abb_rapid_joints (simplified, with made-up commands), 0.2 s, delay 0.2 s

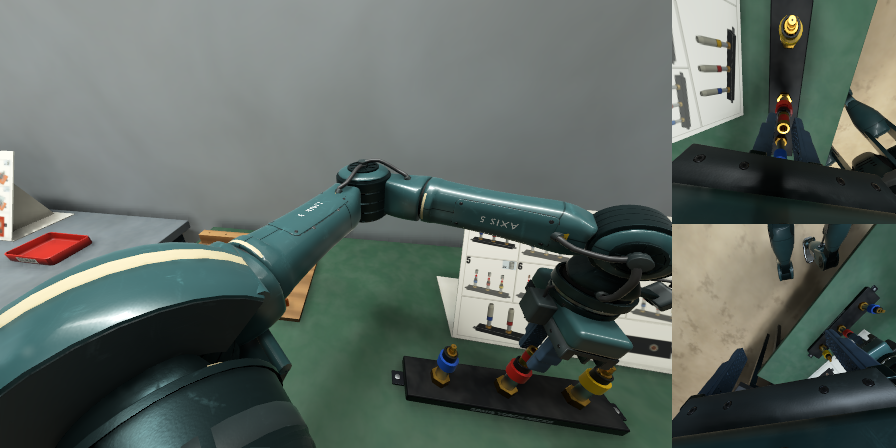R joints 114 48 -67 118 -53 115 -98, 300 -185 341, 0 0 -100, 0 100 0, 110. L joints 93 19 -87 96 -87 94 20, 438 24 138, 1 1 -100, -84 -54 -1, 23. Torso joints 376. Base. Head 50 32. Camera 87 69 486, 55 65 -53, 77 -64 0
T_ROB_R: MoveAbsJ [114.5,47.8,-67.4,118.1,-53.0,115.3,-97.7], v10, fine, tool0;
T_ROB_R: g_MoveTo 110.0;
T_ROB_L: MoveAbsJ [93.2,18.7,-87.5,95.6,-87.2,93.6,19.8], v10, fine, tool0;
T_ROB_L: g_MoveTo 22.8;
Set_torso [375.6];
Set_base [0.0,0.0,0.0];
Set_head [49.9,31.9];

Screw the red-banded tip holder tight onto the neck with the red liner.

T_ROB_R: MoveAbsJ [114.1,48.1,-67.5,118.7,-53.3,115.0,-97.7], v20, fine, tool0;
T_ROB_L: MoveAbsJ [93.3,18.8,-88.3,95.4,-86.8,92.6,70.0], v20, fine, tool0;
Set_torso [379.2];
Set_base [0.1,-0.1,0.0];
